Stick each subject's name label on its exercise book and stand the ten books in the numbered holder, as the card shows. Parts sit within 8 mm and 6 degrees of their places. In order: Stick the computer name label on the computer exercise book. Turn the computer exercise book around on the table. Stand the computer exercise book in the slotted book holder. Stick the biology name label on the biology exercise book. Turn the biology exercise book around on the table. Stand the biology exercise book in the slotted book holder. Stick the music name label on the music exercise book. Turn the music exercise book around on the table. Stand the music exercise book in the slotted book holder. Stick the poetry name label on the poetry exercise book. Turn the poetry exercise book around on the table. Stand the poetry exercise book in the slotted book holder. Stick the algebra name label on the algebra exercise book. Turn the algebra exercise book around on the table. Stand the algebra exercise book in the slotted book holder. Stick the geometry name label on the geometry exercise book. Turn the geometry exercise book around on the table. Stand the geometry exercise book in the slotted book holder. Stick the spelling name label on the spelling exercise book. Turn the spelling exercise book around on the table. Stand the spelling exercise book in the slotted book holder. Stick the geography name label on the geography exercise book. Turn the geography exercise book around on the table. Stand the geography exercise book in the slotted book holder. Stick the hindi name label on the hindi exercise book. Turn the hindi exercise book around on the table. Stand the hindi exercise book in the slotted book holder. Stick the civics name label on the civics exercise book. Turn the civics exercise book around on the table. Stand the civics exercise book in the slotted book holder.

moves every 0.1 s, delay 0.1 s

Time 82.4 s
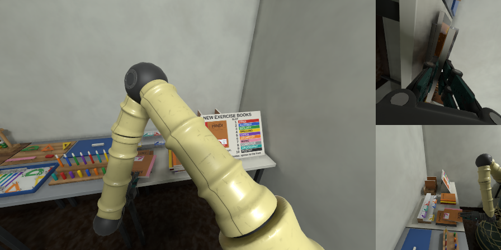C527 R431634371500520598500402520011e473514346 E471528

hold
R503485504498501501500
R506470510496502503500e532472504
R512459519493503506500e554462510
R519454527492504508500e566460511
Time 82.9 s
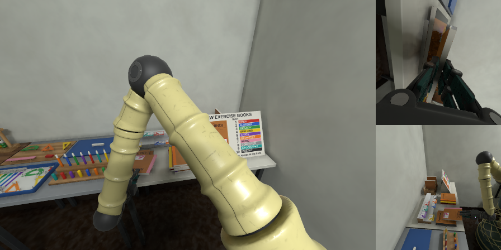C527 R433628373501523597502403523010e479508346 E471528

R524456532492506510500e572464511
R526459535491507510500e574472511
R528463536491508510500e575479510
R530463537491509511500e574484507
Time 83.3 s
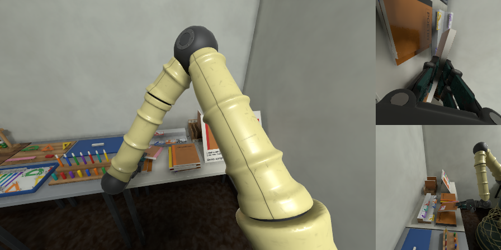C527 R442610386505537593518408536010e510493351 E471528

R529464537492509511500e570489504
R527464538492509510500e565493502
R528465537492510509500e561497500
R529465536491511509500
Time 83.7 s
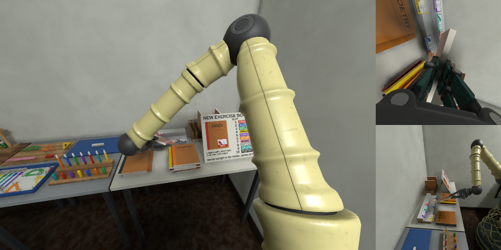C527 R455595403510552585537419545010e542488354 E471528

R528466535491510509500
R526466536492510509500e545505499
R528467537492510508500e541509500
R531467538492510507500e538509499
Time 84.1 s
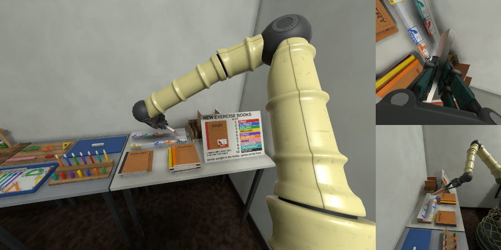C527 R467580419514566574555433549010e565489353 E471528

R533466535491509507500
R533467533491509507500
R534467533491508507500e527510500
R535467533491507506500e524512502
